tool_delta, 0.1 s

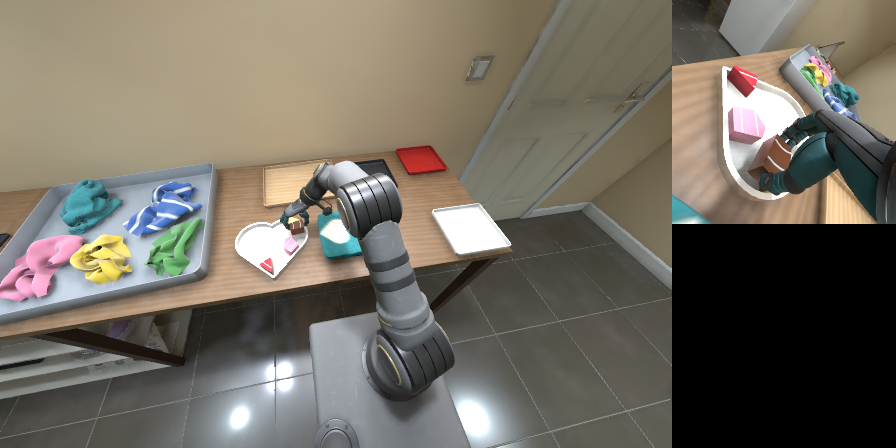R -134 606 470, -3 100 0, -98 -3 -19, 43, tips 12 11 104, 18 67 105, 4 67 105. Base. Head -10 52. Camera 677, 0 79 62, 100 0 0

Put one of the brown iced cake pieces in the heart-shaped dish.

R500500506500500499486t501506500i500497500m500498500 B500500500
